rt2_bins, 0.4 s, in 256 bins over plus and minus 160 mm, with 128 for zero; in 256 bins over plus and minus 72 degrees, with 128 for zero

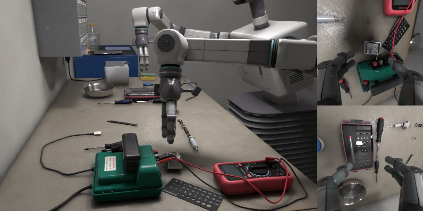R 677 -87 152, -1 28 -96, 0 96 28, 74, tips 0 -50 146, 12 41 147, -12 41 147. L 675 493 85, 5 31 -95, 16 94 31, 75, tips 0 50 146, 12 -42 147, -12 -42 147. Camera 816 1089 381, -17 -93 -33, -98 17 2

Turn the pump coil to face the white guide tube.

0 133 120 121 130 128 128 152 128 138 127 128 117 127 128 117 127 129 128 128 128 128 128 149 128 118 126 128 140 126 128 140 126
